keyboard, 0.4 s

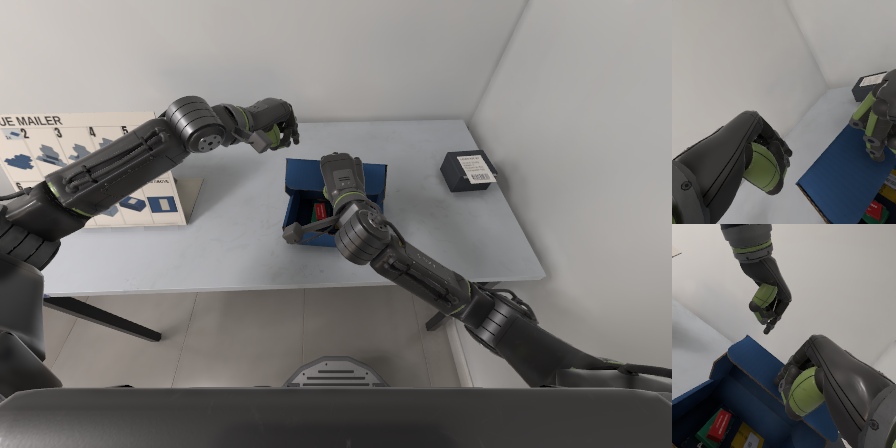R -15 404 403, -13 75 65, -15 -66 74, 0, tips 21 44 80, 19 38 120, 6 43 74, -10 40 66, -22 39 60. L -93 368 484, 30 90 31, -45 43 -78, 0, tips 21 -44 81, 17 -48 124, 6 -43 75, -10 -40 66, -23 -38 60. Base. Head 0 55. Camera 1420, 0 82 57, 100 0 0

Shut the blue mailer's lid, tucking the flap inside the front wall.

L> d30 f28 s9
